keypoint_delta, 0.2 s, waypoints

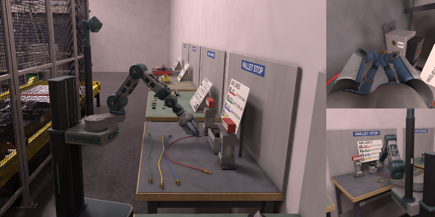R 223 599 1759, 63 77 -12, 40 -45 -80, 6, tips 0 -15 157, 7 0 156, 0 10 158, -9 0 158. Base. Camera 670, 0 24 97, 100 -1 0

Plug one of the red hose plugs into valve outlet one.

R518498505497501496493507506t500523486i469500475m500464473r537500471 B500500500
